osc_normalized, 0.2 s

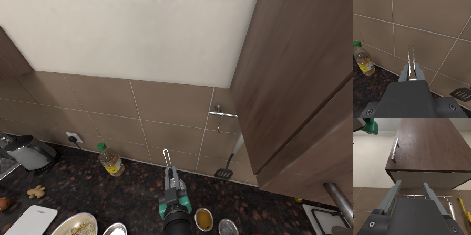R 326 -190 484, 64 20 74, 34 -94 -3, 60. L 448 151 343, 77 55 -32, 63 -74 23, 17. Base. Camera 276 39 772, 68 35 -64, 46 -89 0

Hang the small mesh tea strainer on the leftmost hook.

[0.000, 0.000, 0.000, 0.000, 0.000, 0.000, -0.49, 0.050, -0.249, 0.162, 0.074, -0.054, -0.192, 1.00, 0.000, 0.000, 0.000]
